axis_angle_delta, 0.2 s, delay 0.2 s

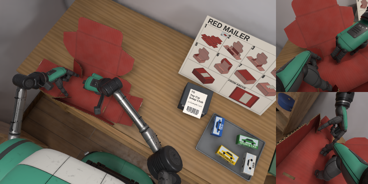R 439 234 18, 16 2 -99, -3 100 2, 55, tips 14 13 124, 23 83 125, 6 83 125, -10 40 64, -21 39 58. L 410 344 38, 1 -39 -92, -100 -4 0, 61, tips 15 5 125, 15 -98 126, 6 -44 74, -10 -40 65, -21 -39 59. Base. Camera 200 -77 960, 31 13 -94, 43 -90 2

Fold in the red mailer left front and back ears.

right position: 0.2 -0.5 -1.6; rotation: -0.94 0.27 -0.21 1.1; gripper: 5.8; thumb: 0.1 -0.2 0.0; index: 0.1 0.1 0.1; middle: 0.0 0.0 -0.1; ring: 0.0 0.0 0.0; little: 0.1 0.0 -0.1
left position: 0.1 -0.7 -0.5; rotation: 0.97 0.14 -0.18 1.0; gripper: 9.2; thumb: 0.0 2.1 -0.8; index: 0.1 -2.1 -0.8; middle: 0.0 0.0 0.0; ring: 0.0 0.0 0.2; little: 0.0 0.0 0.0
base: 0.0 0.0 0.0
